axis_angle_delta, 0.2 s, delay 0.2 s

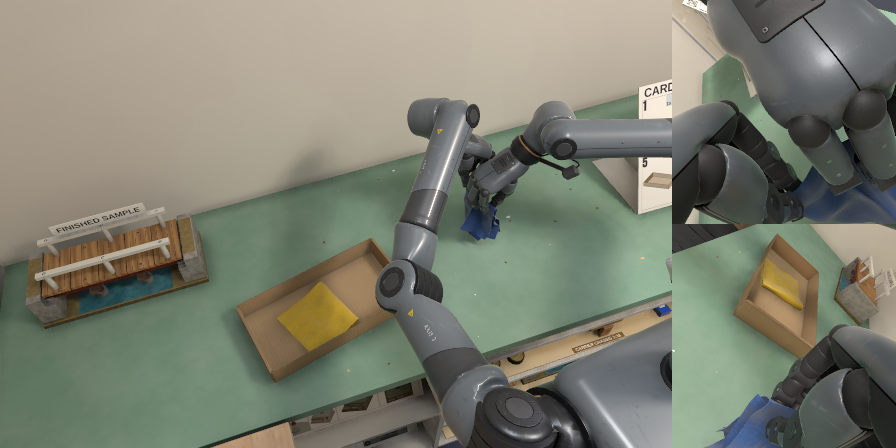R 545 -69 144, 10 -1 -100, 8 100 0, 1, tips 16 37 123, 24 54 125, 6 56 124, -13 53 122. L 624 -78 146, -3 0 -100, 9 100 0, 0, tips 16 -35 125, 24 -50 125, 6 -51 126, -13 -48 121. Camera -50 464 1027, 60 -19 -77, -38 -92 -7

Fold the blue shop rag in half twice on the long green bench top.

right position: -0.5 3.7 0.4; rotation: 0.23 -0.93 -0.29 0.2; gripper: 0.0; thumb: 0.2 1.4 -0.5; index: -0.1 -0.9 -0.4; middle: 0.0 -0.3 -0.1; ring: 0.0 -0.4 -0.2
left position: -0.5 3.8 0.1; rotation: 0.23 0.84 -0.50 0.1; thumb: 0.3 -2.1 -0.7; index: -0.1 1.1 -0.4; middle: 0.0 0.8 -0.4; ring: 0.0 0.0 0.0
